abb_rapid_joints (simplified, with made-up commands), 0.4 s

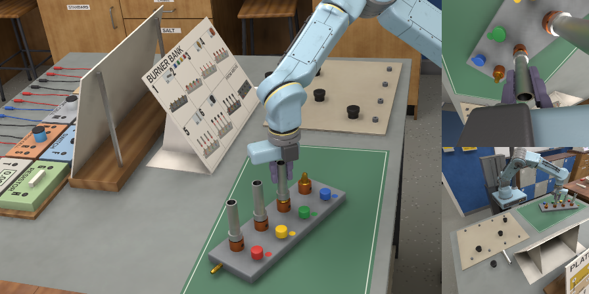R joints 6 49 58 95 -67 74 -76, 528 261 115, 0 0 -100, 86 52 0, 21. Torso joints 518. Base. Camera 262 1320 860, 31 -80 -52, -95 -30 -11
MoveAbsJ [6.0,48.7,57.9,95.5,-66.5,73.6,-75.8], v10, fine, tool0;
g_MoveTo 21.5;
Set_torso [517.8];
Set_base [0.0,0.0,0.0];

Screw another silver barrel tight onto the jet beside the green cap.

MoveAbsJ [4.2,47.4,55.1,95.5,-63.6,71.7,-58.2], v30, fine, tool0;
g_MoveTo 12.5;
